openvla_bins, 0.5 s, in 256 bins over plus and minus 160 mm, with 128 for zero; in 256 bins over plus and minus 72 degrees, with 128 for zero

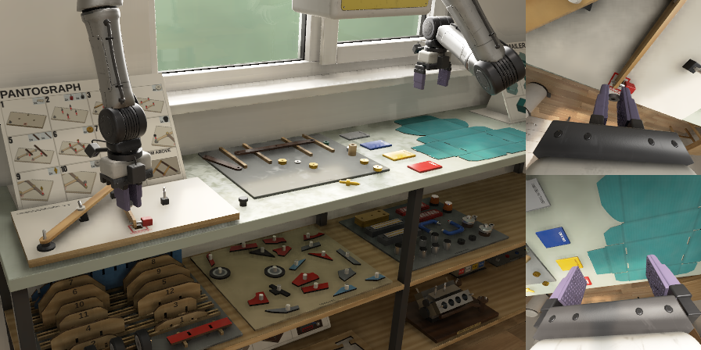R 540 -295 1833, -2 93 38, 87 -17 47, 94. L -284 56 1210, -2 93 38, 70 -26 66, 17. Base. Camera 600, 2 -93 -38

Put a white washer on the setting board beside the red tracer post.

128 128 128 128 128 128 255 138 127 129 128 128 128 1 128 128 128
